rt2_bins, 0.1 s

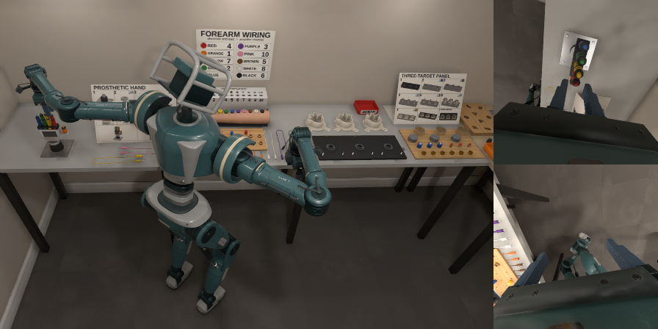R 290 -343 1023, 0 0 -100, -71 -70 0, 110. L -118 750 1038, 0 0 -100, 76 65 0, 30. Base. Camera -728 -755 2120, 60 38 -71, 59 -81 6

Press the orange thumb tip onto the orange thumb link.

0 128 128 128 128 128 128 0 129 128 133 128 128 128 186 128 128 128
